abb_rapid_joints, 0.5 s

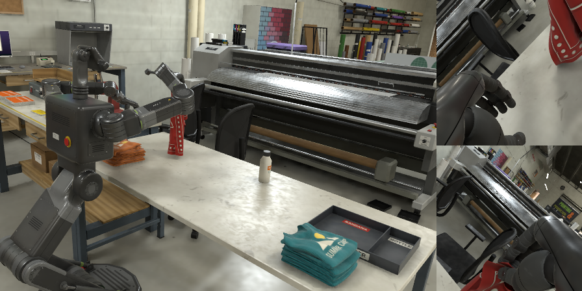R joints 107 16 -79 84 51 -60 54, 619 58 397, 47 20 -86, 79 34 51, 0, tips 14 37 125, 21 51 126, 3 51 126, -13 47 122, -28 49 109. L joints 109 71 -103 107 78 -47 25, 527 310 191, 14 -4 -99, -94 31 -15, 36, tips 15 -21 124, 21 -72 126, 4 -73 125, -12 -73 122, -28 -75 109. Torso joints 280. Base. Camera -858 -1490 778, 73 60 -31, 65 -76 6
T_ROB_R: MoveAbsJ [107.5,16.4,-78.9,83.6,50.9,-60.4,54.2], vmax, fine, tool0;
T_ROB_R: g_MoveTo 0.0;
T_ROB_R: Set_thumb [13.6,36.7,124.9];
T_ROB_R: Set_index [20.8,50.9,125.8];
T_ROB_R: Set_middle [2.8,51.4,126.3];
T_ROB_R: Set_ring [-12.9,46.8,122.1];
T_ROB_R: Set_little [-27.8,49.3,109.3];
T_ROB_L: MoveAbsJ [108.6,70.6,-103.4,107.5,77.5,-47.3,25.2], vmax, fine, tool0;
T_ROB_L: g_MoveTo 36.2;
T_ROB_L: Set_thumb [15.1,-21.4,124.4];
T_ROB_L: Set_index [20.9,-72.4,125.7];
T_ROB_L: Set_middle [3.8,-72.7,125.4];
T_ROB_L: Set_ring [-12.5,-72.8,121.8];
T_ROB_L: Set_little [-27.9,-75.1,109.0];
Set_torso [280.4];
Set_base [0.0,0.0,0.0];

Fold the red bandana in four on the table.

T_ROB_R: MoveAbsJ [109.6,23.6,-77.0,88.3,46.4,-65.5,57.9], vmax, fine, tool0;
T_ROB_R: Set_thumb [18.9,68.7,110.4];
T_ROB_R: Set_index [19.2,32.9,117.5];
T_ROB_R: Set_middle [4.4,42.2,120.9];
T_ROB_R: Set_ring [-12.8,46.4,121.9];
T_ROB_R: Set_little [-27.7,50.0,109.3];
T_ROB_L: MoveAbsJ [108.4,70.5,-103.6,107.4,77.3,-46.9,25.3], vmax, fine, tool0;
T_ROB_L: g_MoveTo 36.8;
T_ROB_L: Set_thumb [14.8,-20.6,124.6];
T_ROB_L: Set_index [20.8,-72.3,125.9];
T_ROB_L: Set_middle [3.8,-72.9,125.5];
T_ROB_L: Set_ring [-12.5,-72.9,121.7];
T_ROB_L: Set_little [-27.9,-75.2,109.0];
Set_torso [282.1];
Set_base [0.1,-0.1,0.0];
